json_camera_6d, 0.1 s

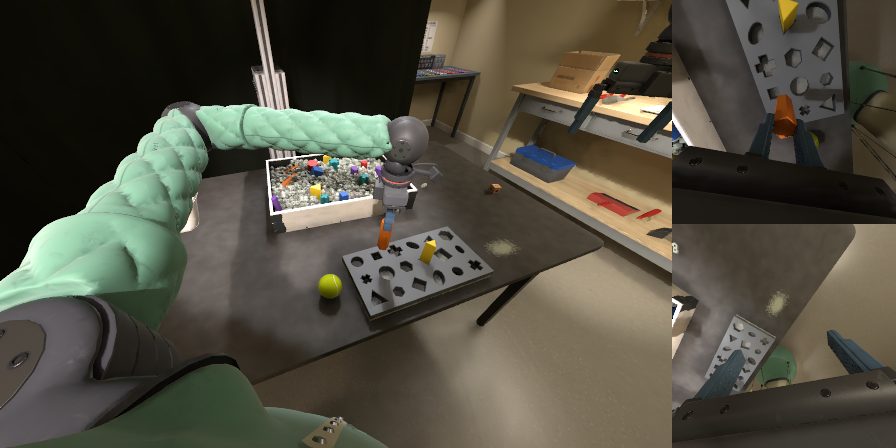R 594 -201 488, 0 74 68, 91 27 -31, 110. L 131 -6 571, 0 73 68, -15 67 -72, 26. Base. Head 24 42. Camera 583, 0 -73 -68
{"right": {"position": [0.594, -0.201, 0.488], "rotation": [0.410, -0.617, 0.671, 0.912, 0.275, -0.305], "gripper": 0.110}, "left": {"position": [0.131, -0.006, 0.571], "rotation": [0.989, 0.099, -0.113, -0.150, 0.673, -0.724], "gripper": 0.026}, "base": [0.000, 0.000, 0.000], "head": [0.423, 0.737]}

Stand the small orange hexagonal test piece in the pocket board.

{"right": {"position": [0.594, -0.203, 0.486], "rotation": [0.411, -0.618, 0.670, 0.912, 0.275, -0.305], "gripper": 0.110}, "left": {"position": [0.153, 0.036, 0.539], "rotation": [0.986, 0.111, -0.125, -0.167, 0.671, -0.722], "gripper": 0.015}, "base": [0.000, 0.000, 0.000], "head": [0.422, 0.736]}
